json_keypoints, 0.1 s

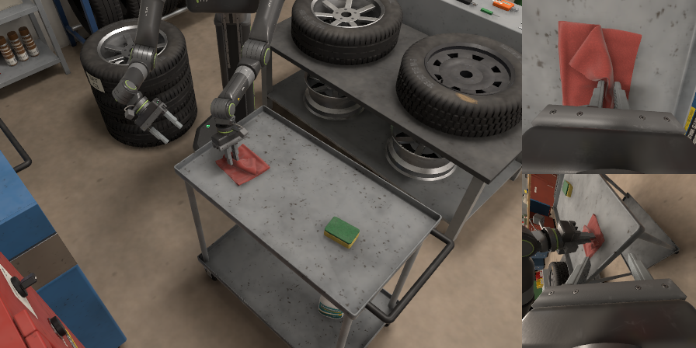R 642 -138 901, 29 73 -62, 26 -68 -68, 70. L 682 76 815, 19 11 -97, 70 -71 6, 17. Camera 1772 280 2001, -65 -6 -76, -6 100 -3
{"right": {"points": [606.3, -225.9, 975.3, 630.1, -107.6, 931.9, 653.3, -169.1, 870.4]}, "left": {"points": [658.7, 62.9, 932.0, 694.9, 63.0, 816.1, 668.8, 89.6, 814.0]}}

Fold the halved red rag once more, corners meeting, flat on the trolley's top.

{"right": {"points": [606.4, -225.9, 975.1, 630.1, -107.7, 931.8, 653.4, -169.2, 870.2]}, "left": {"points": [662.1, 59.6, 930.5, 704.7, 53.1, 816.3, 674.4, 84.2, 811.6]}}
